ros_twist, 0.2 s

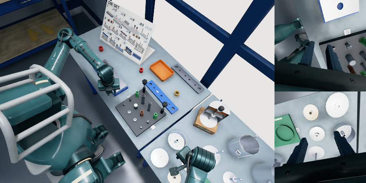R 401 -398 1056, 0 0 -100, 0 100 0, 62. L 342 121 974, 1 0 -100, 87 -50 1, 28. Base. Camera 202 -321 1808, 28 38 -88, 81 -59 1

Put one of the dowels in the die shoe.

right_twist: {linear: {x: 0.000, y: 0.000, z: 0.000}, angular: {x: 0.00, y: 0.00, z: 0.00}}
right_gripper: {position: 0.062}
left_twist: {linear: {x: 0.000, y: 0.000, z: 0.000}, angular: {x: 0.00, y: 0.00, z: 0.00}}
left_gripper: {position: 0.028}
cmd_vel: {linear: {x: 0.034, y: -0.033}, angular: {z: 0.06}}
